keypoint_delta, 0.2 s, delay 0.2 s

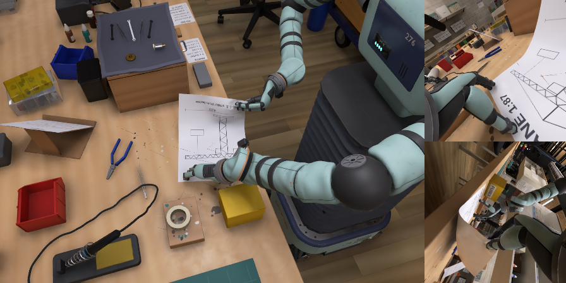R 75 764 650, -97 25 -6, 1 -20 -98, 0, tips 12 34 106, 18 42 105, 2 39 106. L -32 840 453, -4 96 26, 100 5 -4, 81, tips 13 9 103, 18 -89 104, 4 -88 105. Camera 1602, -1 83 56, 100 1 0

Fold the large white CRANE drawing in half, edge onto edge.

R501489449500496519500509518t503522492i498485494m502494496 L500503500500501500500500500t498496501m499499500
